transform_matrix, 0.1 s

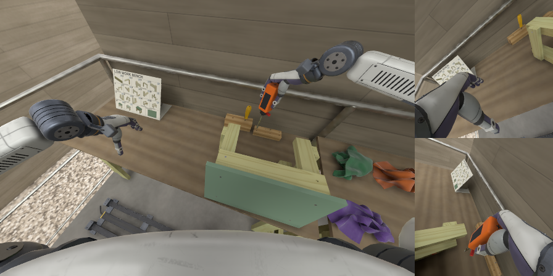R 575 -237 428, -5 19 -98, 88 47 5, 37, tips 11 18 128, 22 70 128, -1 70 133, -10 43 56, -22 41 51. L 445 291 348, 0 0 -100, -97 26 0, 96, tips 15 13 123, 21 -106 124, 4 -106 126, -12 -107 121, -28 -105 102. Base. Head 0 52. Camera 125 0 764, 62 0 -79, 0 -100 0
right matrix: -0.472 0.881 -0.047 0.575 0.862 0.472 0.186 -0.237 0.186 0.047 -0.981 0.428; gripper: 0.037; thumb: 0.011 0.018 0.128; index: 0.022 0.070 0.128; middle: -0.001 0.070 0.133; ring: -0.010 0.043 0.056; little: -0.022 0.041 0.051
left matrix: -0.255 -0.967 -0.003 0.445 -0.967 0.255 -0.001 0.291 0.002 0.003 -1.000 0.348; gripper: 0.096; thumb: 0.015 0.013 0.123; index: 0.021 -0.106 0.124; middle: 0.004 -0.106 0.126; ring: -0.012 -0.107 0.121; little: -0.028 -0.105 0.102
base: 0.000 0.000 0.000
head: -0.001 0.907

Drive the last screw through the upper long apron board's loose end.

right matrix: -0.302 0.953 0.006 0.608 0.938 0.295 0.182 -0.269 0.172 0.060 -0.983 0.394; gripper: 0.022; thumb: 0.014 0.036 0.126; index: 0.021 0.062 0.127; middle: 0.002 0.058 0.128; ring: -0.011 0.043 0.056
left matrix: -0.256 -0.967 -0.003 0.444 -0.967 0.256 -0.001 0.291 0.002 0.002 -1.000 0.348
head: -0.003 0.907
